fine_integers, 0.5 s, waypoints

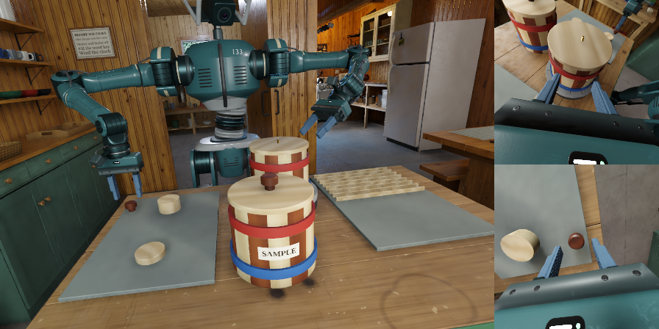R 398 -320 65, 0 0 -100, -3 -100 0, 56. L 388 245 195, 35 -74 -58, -91 -42 0, 60. Base. Camera 1155 -17 372, -95 7 -32, 10 99 -8
39751,-32024,6465,-31412,492,-36,5569,38777,24515,19467,20432,-13023,10593,5972,0,0,0

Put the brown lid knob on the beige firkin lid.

39967,-31893,3315,-31409,513,-51,5569,38774,24511,19472,20430,-13024,10595,5972,-1,-18,0
